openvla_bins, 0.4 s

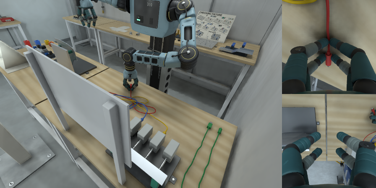R -307 -414 821, -2 77 64, 80 40 -45, 29, tips 19 -23 131, 19 22 131, -19 23 131, -19 -23 131. L -66 -44 906, -2 77 64, -100 0 -3, 0, tips 19 8 130, 19 -8 130, -19 -13 130, -19 11 130. Base. Camera 1360, 2 -77 -64

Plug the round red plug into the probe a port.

128 128 128 128 128 128 67 128 128 128 128 128 128 128 128 128 128 128 128 131 117 114 128 121 122 0 128 129 129 128 127 129 128 128 128 128 129 128 128 128 128
